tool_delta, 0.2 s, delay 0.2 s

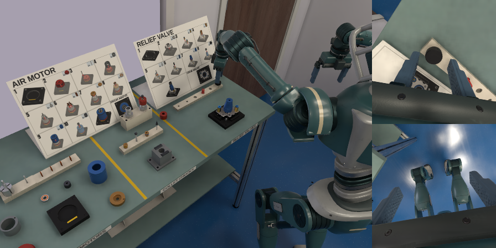R 623 737 1052, 0 100 0, 99 0 11, 110. L 202 863 1212, 0 100 0, -32 0 -95, 47. Base. Camera 920, 4 70 72, 100 -5 0

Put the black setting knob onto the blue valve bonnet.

R500500501 L500500506500500500503 B500500500
